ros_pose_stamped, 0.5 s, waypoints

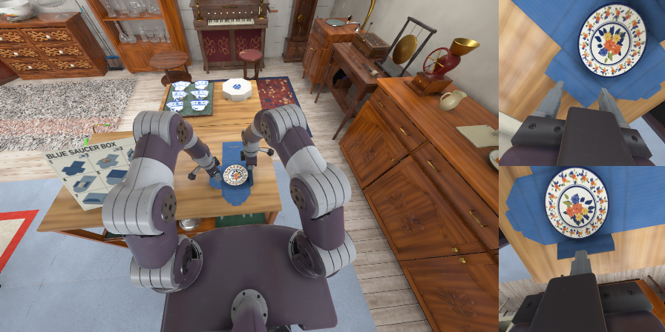R 474 -46 93, 0 1 -100, 100 0 0, 0. L 461 135 73, 16 -8 -98, -84 -53 -9, 68. Base. Camera 14 -5 799, 55 -4 -83, -8 -100 0
right_pose: {position: {x: 0.4743, y: -0.0462, z: 0.0934}, orientation: {x: -0.707, y: -0.707, z: -0.002, w: 0.002}}
right_gripper: {position: 0.0000}
left_pose: {position: {x: 0.4614, y: 0.1351, z: 0.0725}, orientation: {x: -0.871, y: 0.484, z: -0.090, w: 0.001}}
left_gripper: {position: 0.0677}
base: {forward: 0.0000, left: 0.0000, turn_left: 0.000}

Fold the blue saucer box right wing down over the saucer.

right_pose: {position: {x: 0.5142, y: -0.0735, z: 0.0879}, orientation: {x: -0.707, y: -0.707, z: 0.001, w: 0.002}}
left_pose: {position: {x: 0.4540, y: 0.1319, z: 0.0737}, orientation: {x: -0.929, y: 0.345, z: -0.135, w: -0.001}}
left_gripper: {position: 0.0707}
base: {forward: 0.0001, left: -0.0003, turn_left: 0.000}
